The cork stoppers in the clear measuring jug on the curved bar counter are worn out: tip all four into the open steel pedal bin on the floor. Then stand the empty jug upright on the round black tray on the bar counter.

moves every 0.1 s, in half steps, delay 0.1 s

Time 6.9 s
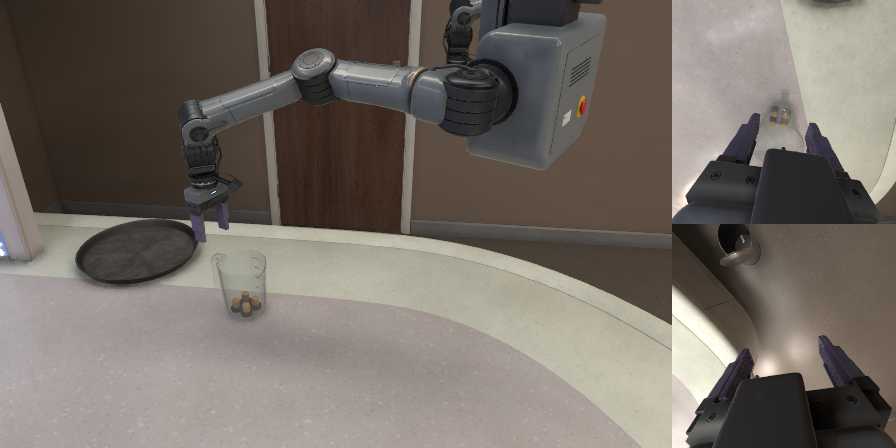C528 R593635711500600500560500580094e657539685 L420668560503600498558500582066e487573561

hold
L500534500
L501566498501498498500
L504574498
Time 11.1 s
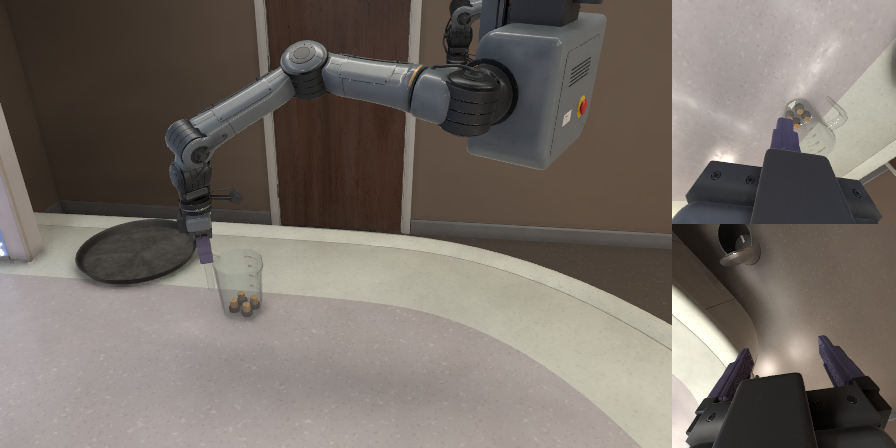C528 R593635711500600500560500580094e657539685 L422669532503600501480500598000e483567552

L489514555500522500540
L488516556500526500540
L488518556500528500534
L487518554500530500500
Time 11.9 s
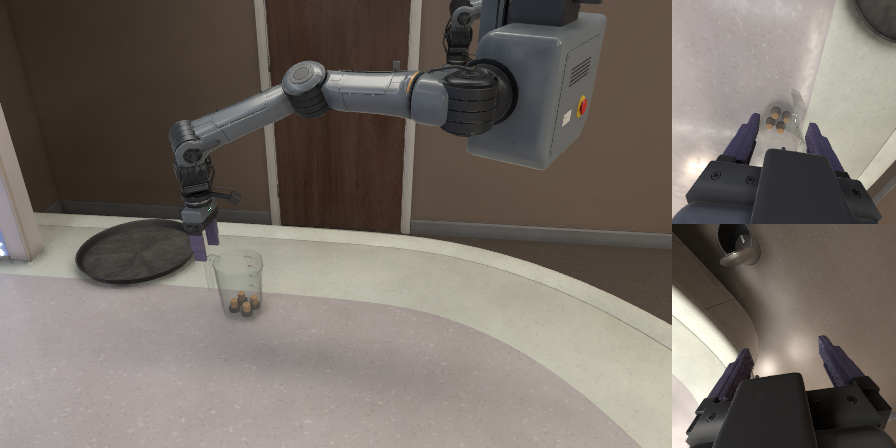C528 R593635711500600500560500580094e657539685 L417677554504600499524500597066e483577553

L496524517502532501500
L497530512500526500500
L498534511500518500500
L500534504
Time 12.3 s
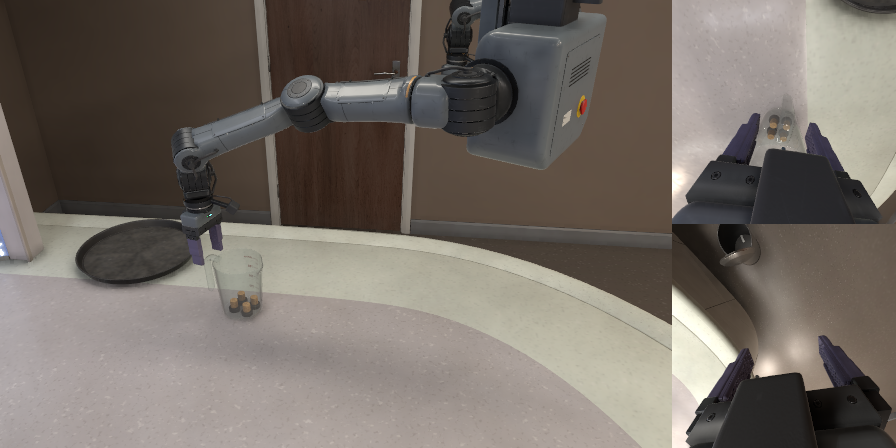C528 R593635711500600500560500580094e657539685 L416683558504600498545500589066e482584550

L502528501
L500516500
hold
hold
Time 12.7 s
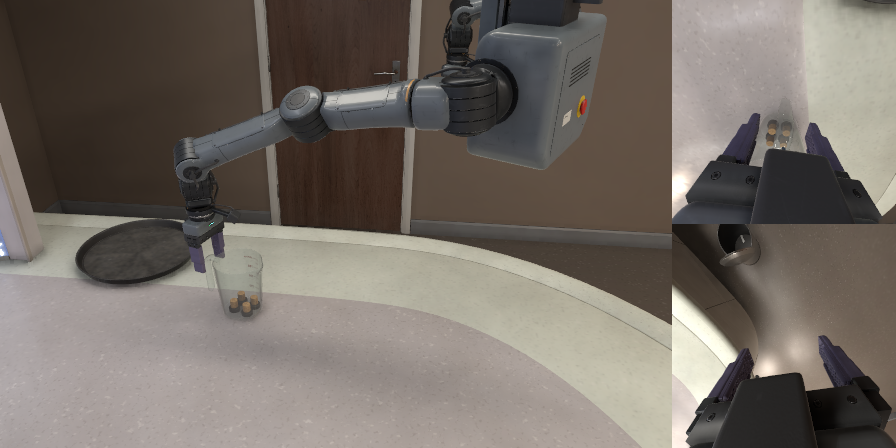C528 R593635711500600500560500580094e657539685 L416688558503600498546500589066e482589548

hold
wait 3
L502500501
hold
hold
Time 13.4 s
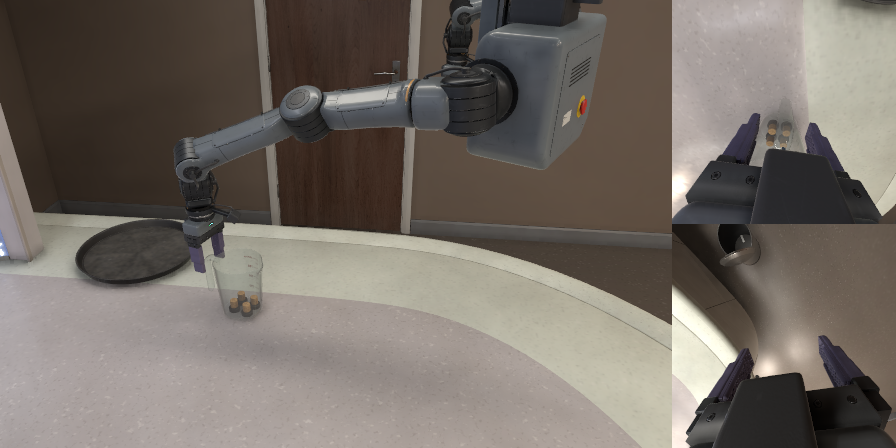C528 R593635711500600500560500580094e657539685 L416688558503600498546500589066e482589548

hold
L500500500500500500460
L500500500500500500460
L500500500500500500460
hold
L500500500500500500460
L500500500500500500462
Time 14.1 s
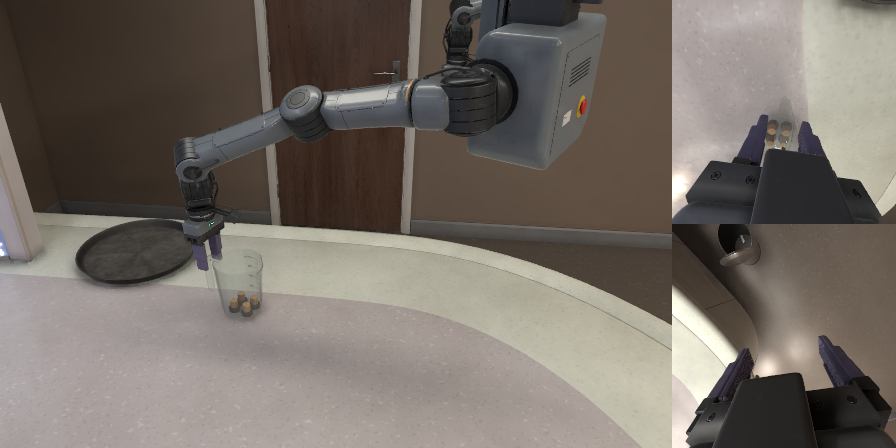C528 R593635711500600500560500580094e657539685 L416688558503600498546500589037e482589548

hold
hold
hold
hold
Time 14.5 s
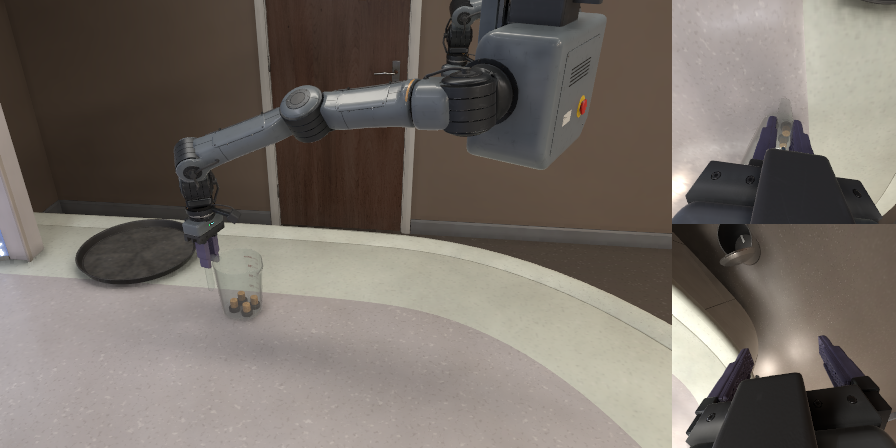C528 R593635711500600500560500580094e657539685 L416688558503600498546500589022e482589548

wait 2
L500494500
L500486500
L499482502
L500482500
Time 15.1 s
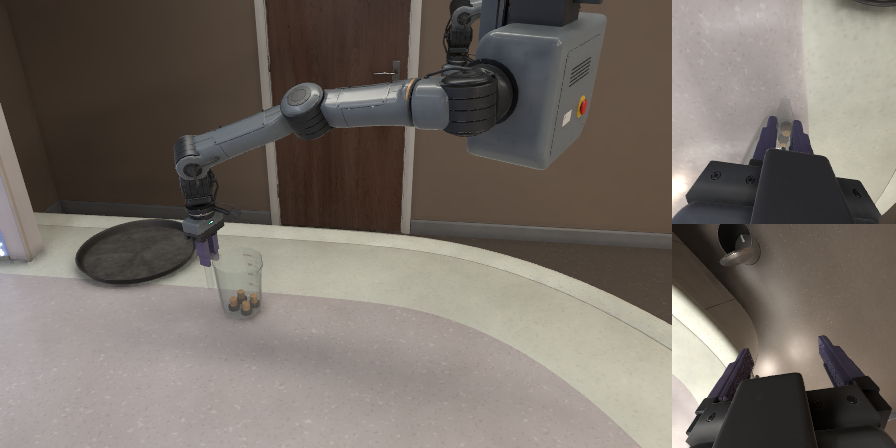C528 R593635711500600500560500580094e657539685 L416687558503600499546500589022e482588549

L501480498
L500482500e503482507
L500490500e499486502
L502496501
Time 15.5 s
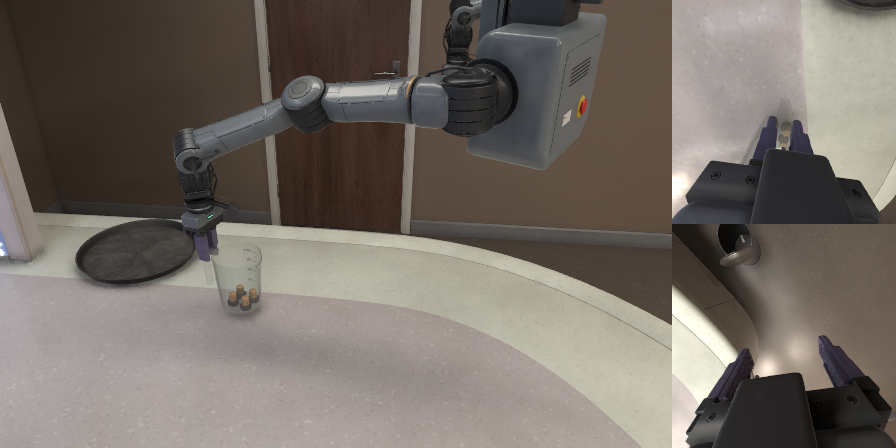C528 R593635711500600500560500580094e657539685 L416683558503600499546500589022e482585551

hold
L500498500
L499496497
L502486489498494499500
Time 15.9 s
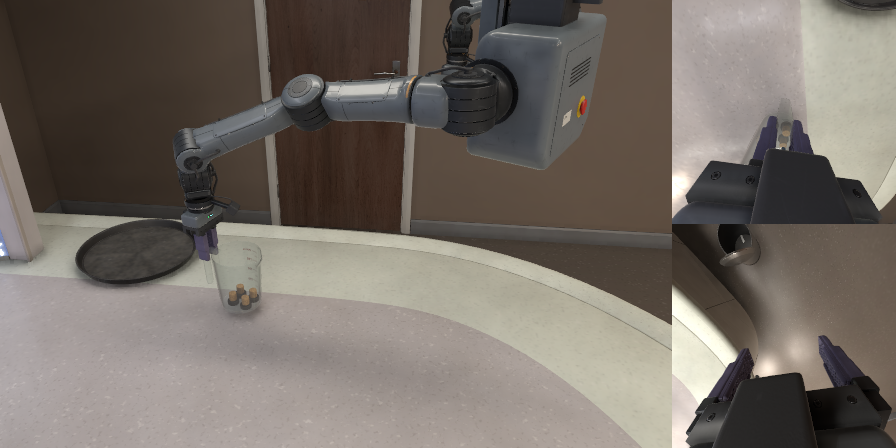C528 R593635711500600500560500580094e657539685 L416683558503600499546500589022e482584551

L502472482498488499500
L501468472498478499500
L500472462500470500500
L502478459501468498500
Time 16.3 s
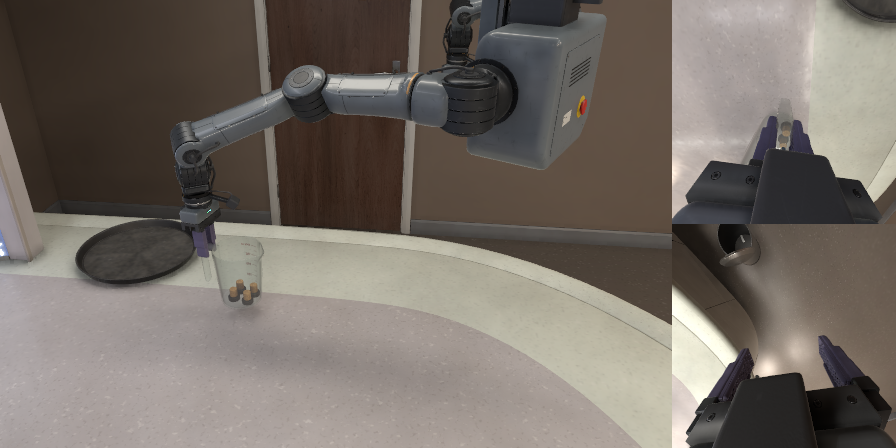C528 R593635711500600500560500580094e657539685 L416678553503600498535500594022e483580553

L502480459499468497500
L505482458498466499500
L506484457498466499500
L508486458498468499500
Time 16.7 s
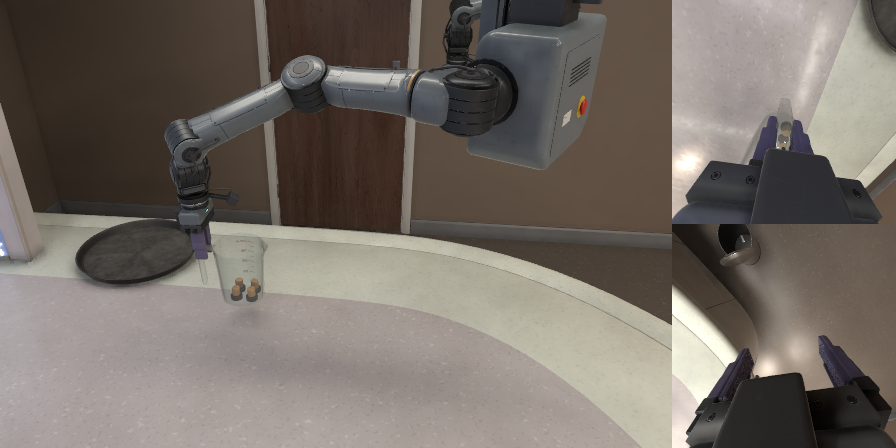C528 R593635711500600500560500580094e657539685 L417673544504600500509500600022e482574552

L510486454498468499500
L515488455500466500500
L517488451500466500500e499474494
L518488450498468499500e499474494
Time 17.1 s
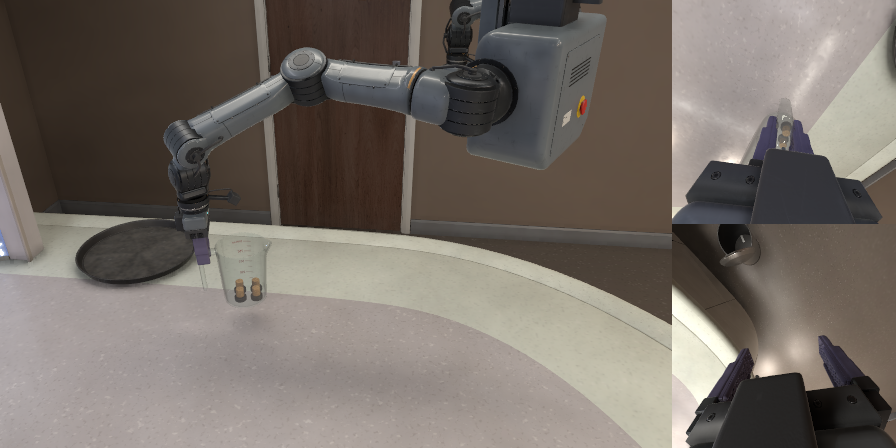C528 R593635711500600500560500580094e657539685 L420671534503600500483500599022e482570552

L521488445499468497500e496478488
L528490442501468498500
L529490440500472500500
L528494444498482499500
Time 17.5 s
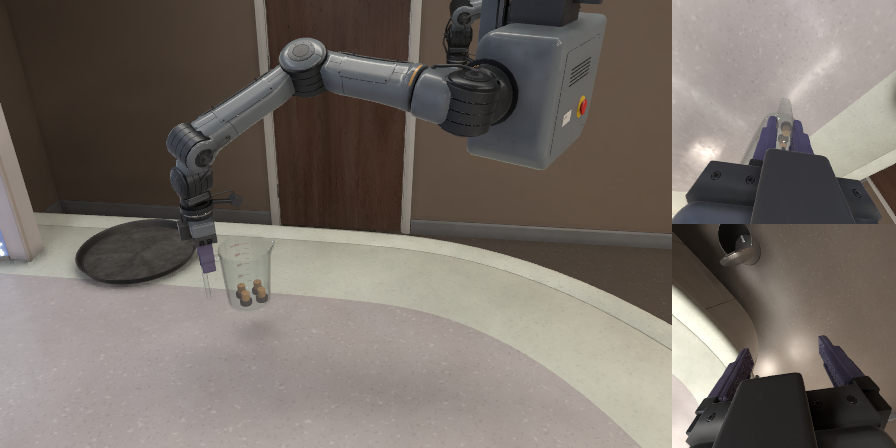C528 R593635711500600500560500580094e657539685 L425669521503600501460500591022e482565550

L524494456499490497500
L514496474501494498500
L504498490
hold
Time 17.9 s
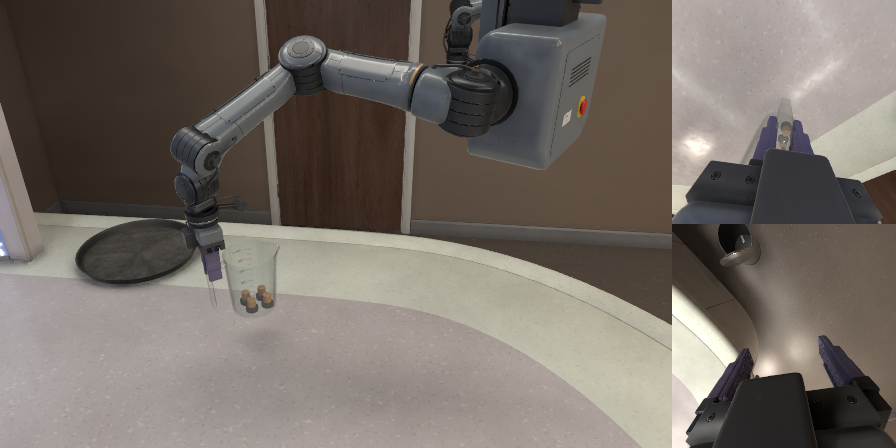C528 R593635711500600500560500580094e657539685 L429668513503600501453500588022e481564549

hold
hold
B503497495
B509493487
B516487478
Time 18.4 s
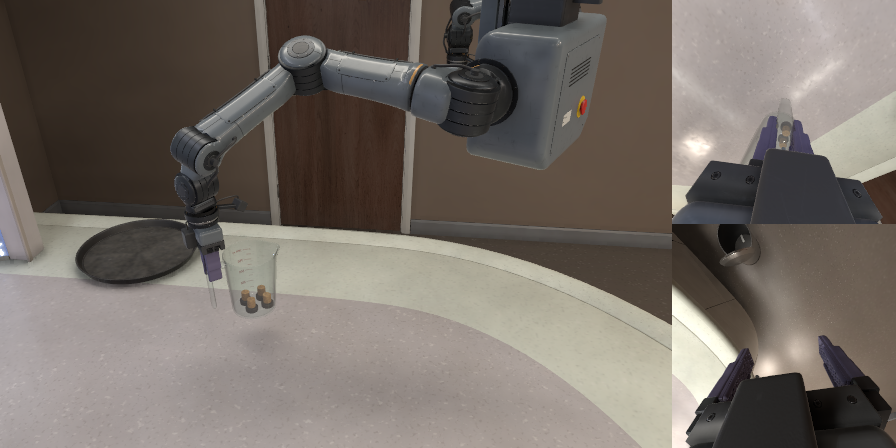C528 R594636711500600500560500580094e658539686 L429668514503600501453501588022e481564550

B522482470
B527477462
B532472454
B536467447
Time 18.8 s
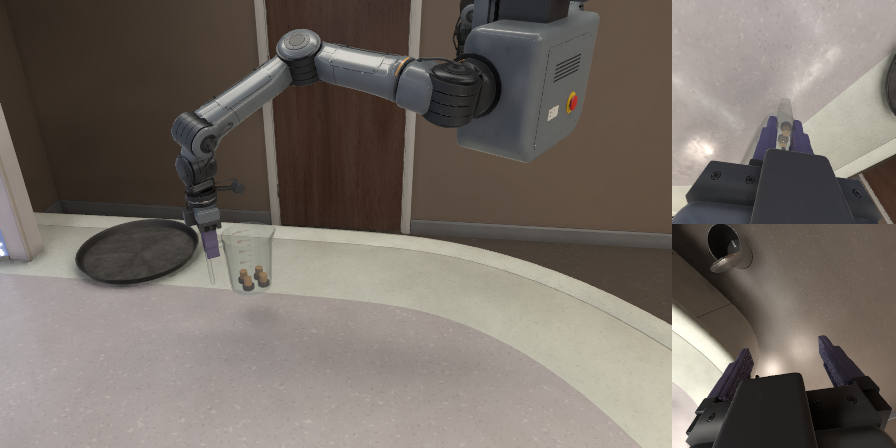C528 R605636723500600500567500574094e667539692 L423668542503600501461501592022e479564573

B540463442
B543460437
B546458432
B548456428
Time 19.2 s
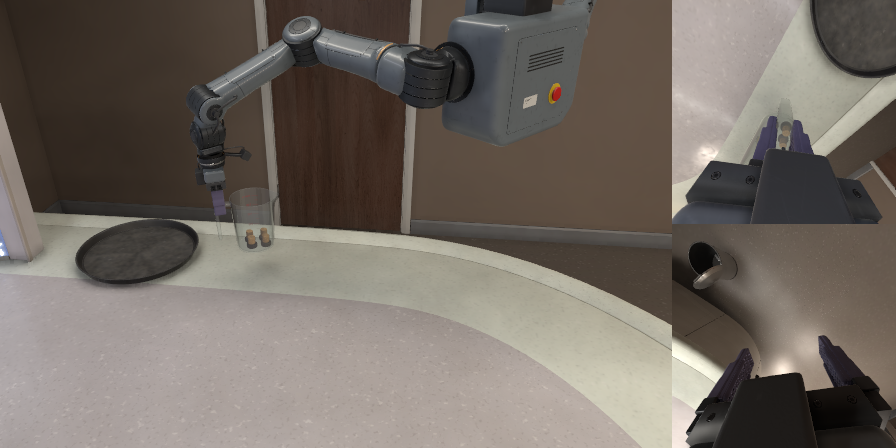C528 R631635744500600500579500561094e686539702 L420668598503600500478501598022e480564618

B550454426
B551453425
B550453426
B549454426
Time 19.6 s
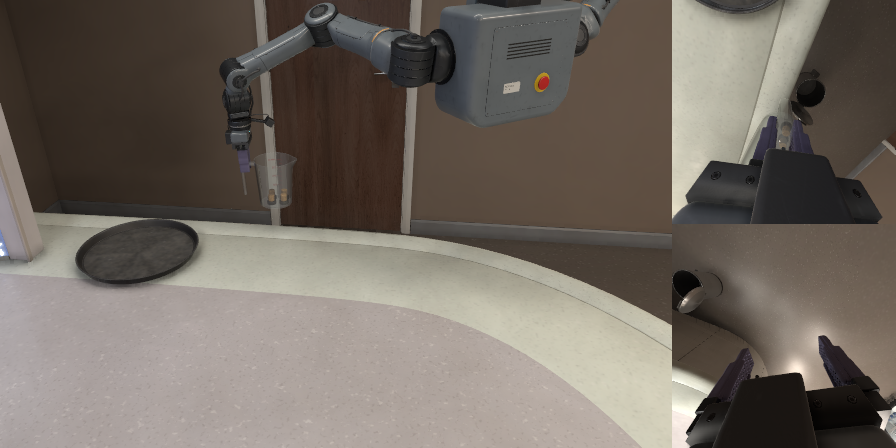C528 R668635763500600500591500542094e712539709 L429668668503600499501501600022e493564674

B548455428
B547457431
B544460436
B541463441
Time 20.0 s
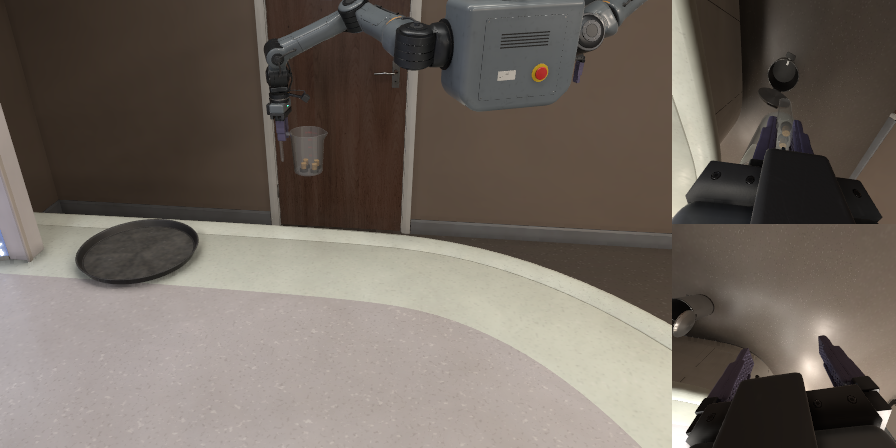C528 R708635772500600500598500520094e739539710 L455668733503600499523501597022e517564725

B537467447
B532472453
B527477460
B522481468
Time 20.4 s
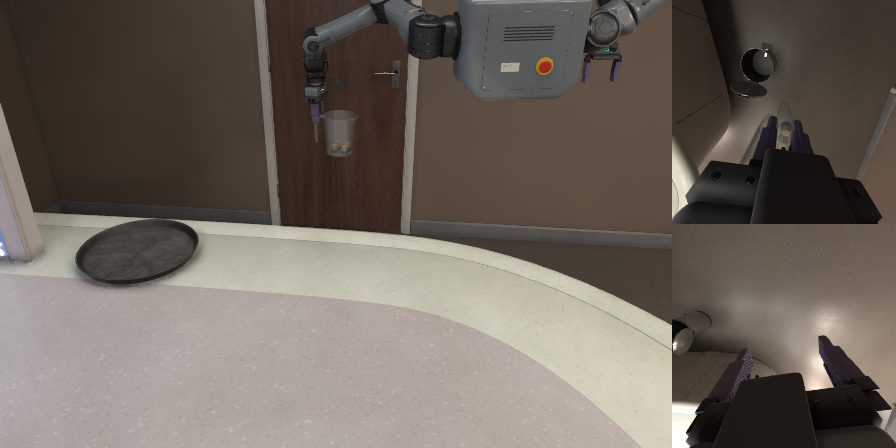C528 R740635773500600500600500504094e760539707 L483668778503600498539501592022e543564759

B516486477
L498498499501500498500 B510492486
hold
L497498498
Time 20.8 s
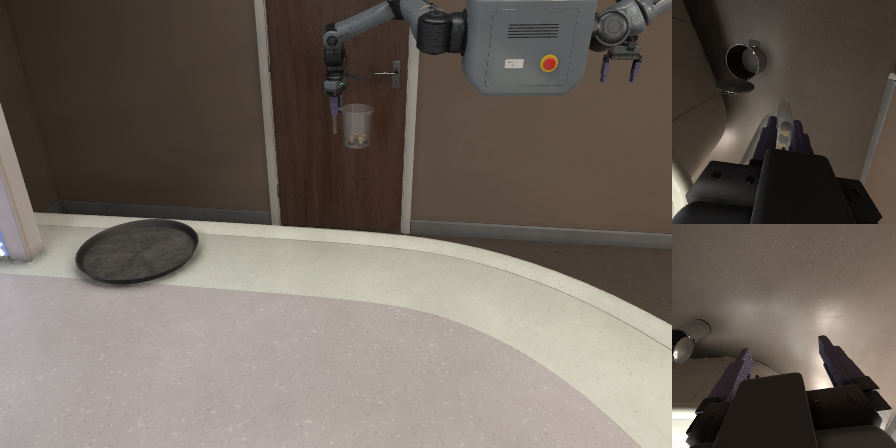C528 R754635772500600500600500496094e768539704 L498668796503600498546500589022e557564772

hold
hold
hold
R500502500 L500500500
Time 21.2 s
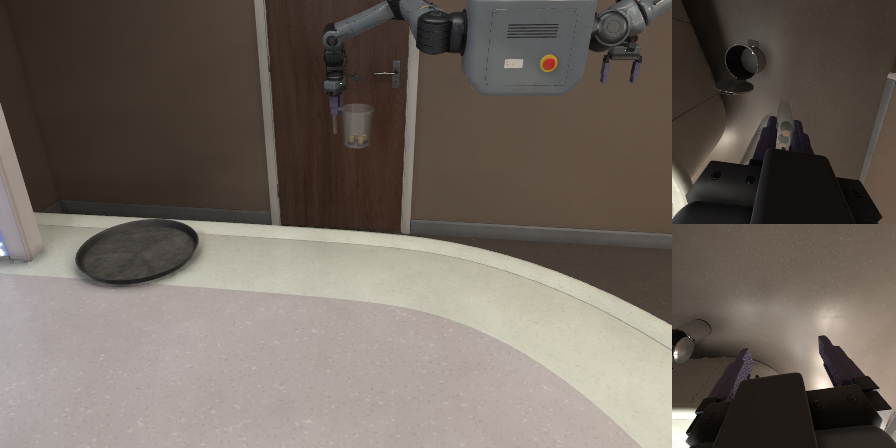C528 R753635772500600500600500496094e768539704 L497668795503600499546500589022e556564772

R500508500e500508500 L500506500e500508500
R500516500e500518500 L500516500e500516500
R500524500e500526500 L498524499e500524500
R500532500e500532500 L500530500e498530499
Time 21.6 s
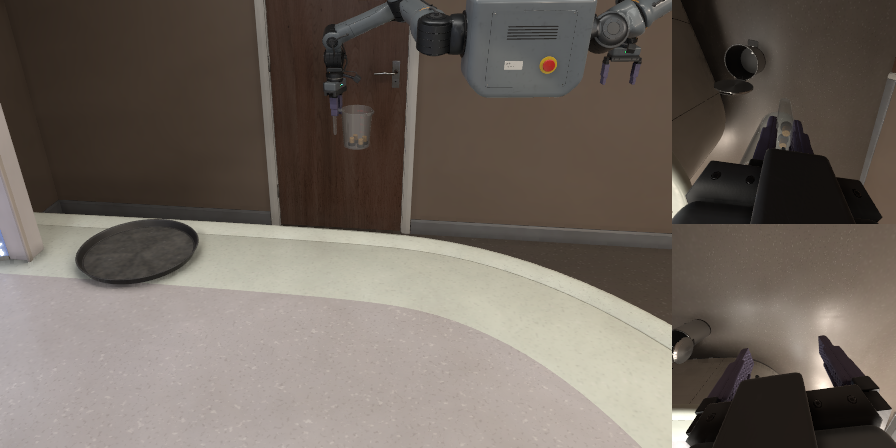C528 R753637772500600500600500496094e768541704 L498670796503600499546500589022e556566772

R500540500e500538500 L500538500e500538500
R500546500e502542501 L500546500e498544499
R500548500e501542503 L500546500e497544501
R500544500e502540501 L500542500e498540499
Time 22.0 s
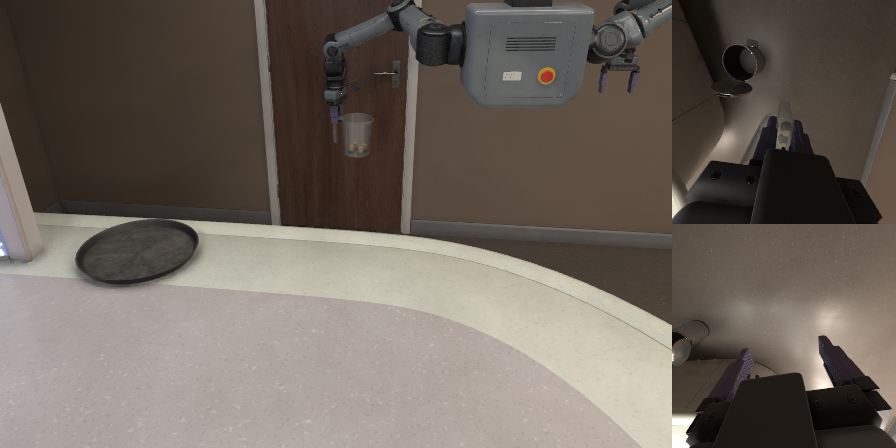C528 R753646772500600500600500496094e768549704 L498679796503600498546500589022e556575772

R500538500e500538500 L500536500e500534500
R499536502e500538500 L500534500e500536500
R499538502e500538500 L500536500e500538500
R500538500e500538500 L500536500e498536499
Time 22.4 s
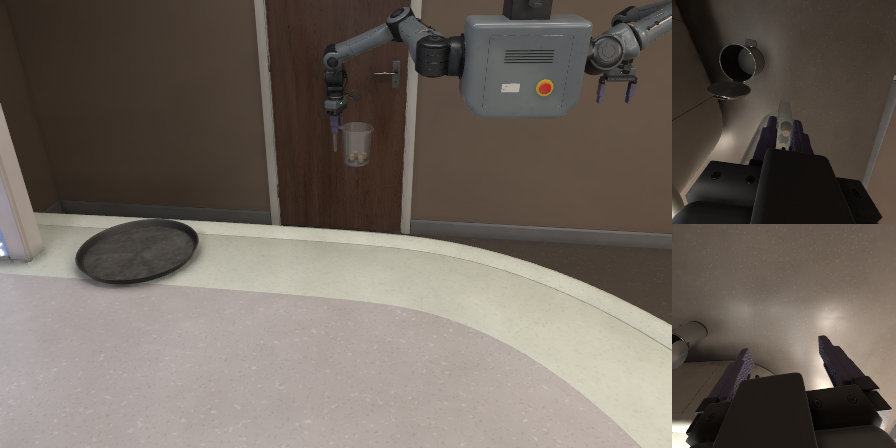C528 R753655772500600500600500496094e768558705 L498688796503600499546500589022e556583773

R500536500e499538497 L500536500e498534499
R500542500e500542500 L500542500e498540499
R500542500e500542500 L500542500e500542500
R500542500e500542500 L500540500e500542500
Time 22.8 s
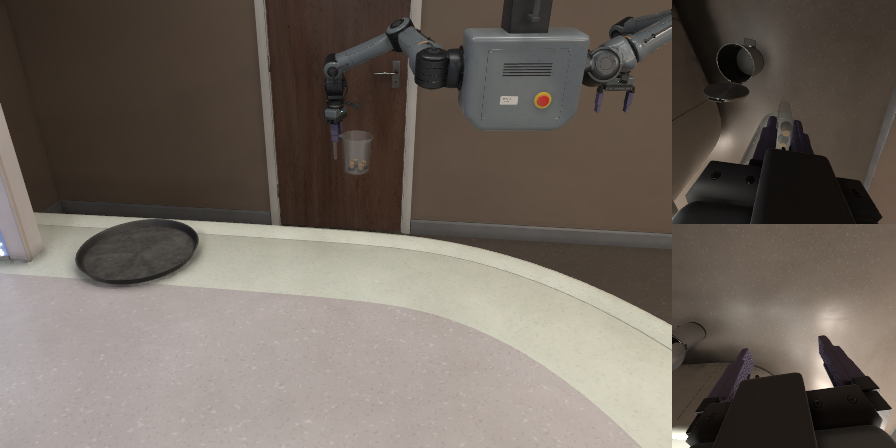C528 R753664772500600500600500496094e768567705 L497697796503600499546500589022e556592772

R500538500e500540500 L500536500e500538500
R500538500e500538500 L500536500e500536500
R499536502e500538500 L500536500e500536500
R500540500e500540500 L500540500e498538499
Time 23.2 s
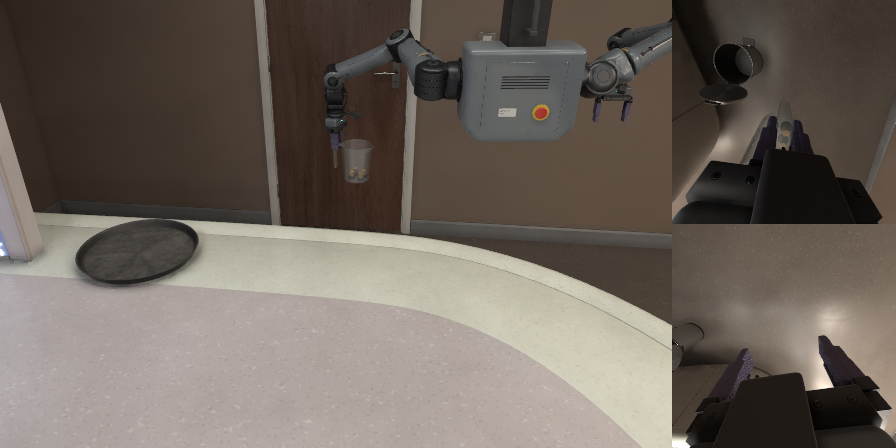C528 R753673772500600500600500496094e768576705 L497706796503600499546500589022e556601772

R500540500e500540500 L500538500e498538499
R498540499e500540500 L500538500e500540500
R500538500e500538500 L500536500e500538500
R500538500e500538500 L500538500e498536499
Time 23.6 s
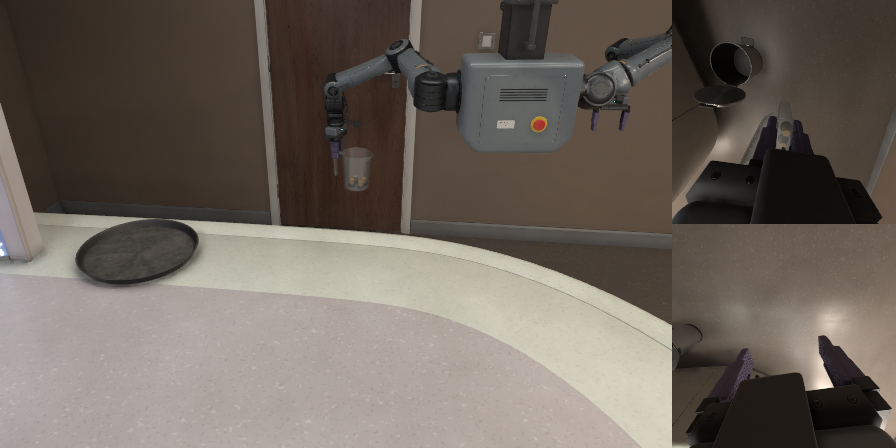C528 R753682772500600500600500496094e768585705 L498715796503600499546500589022e556610772

R500540500e500538500 L500538500e498536499
R500540500e500540500 L500538500e500538500
R500540500e500540500 L500538500e500540500
R499538502e500540500 L500538500e500538500
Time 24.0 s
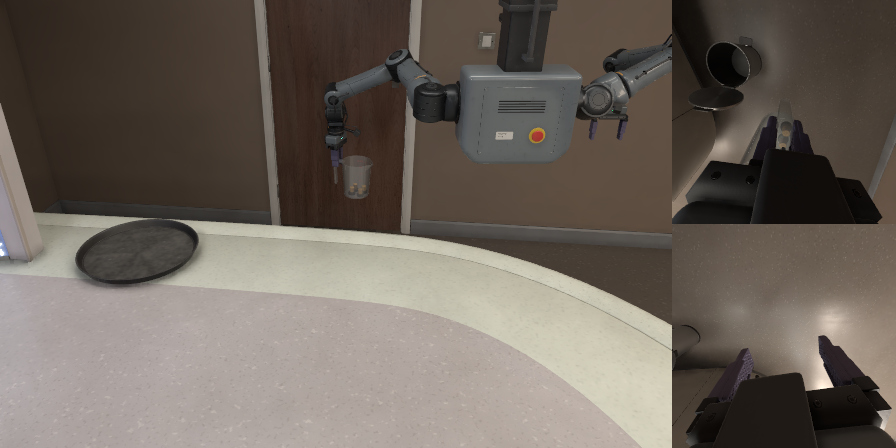C528 R753691772500600500600500496094e768593705 L497723796503600499546500589022e556619772

R499536502e500538500 L500536500e498536499
R500536500e500538500 L500536500e498536499
R500538500e500538500 L500538500e498538499
R500538500e500538500 L500536500e500536500
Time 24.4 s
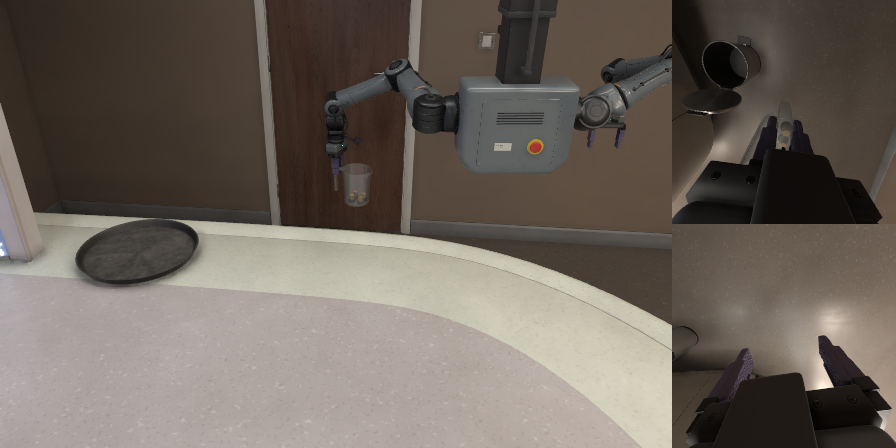C528 R753699772500600500600500496094e768602705 L498732796503600499546500589022e556627772

R500530500e499534497 L500528500e501530498
R500520500e498528496 L499518502e501524498
R500512500e499516497 L499510502
L500504500
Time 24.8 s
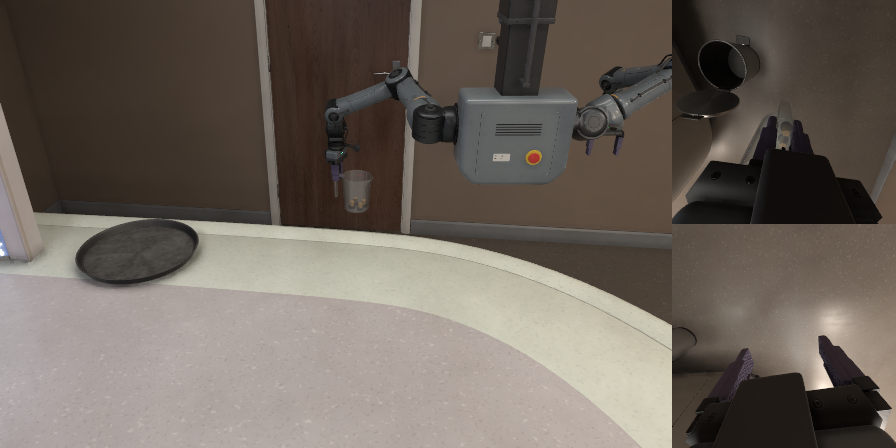C528 R753706772500600500600500496094e768610704 L497738796503600499546500589022e556635772

hold
hold
hold
hold
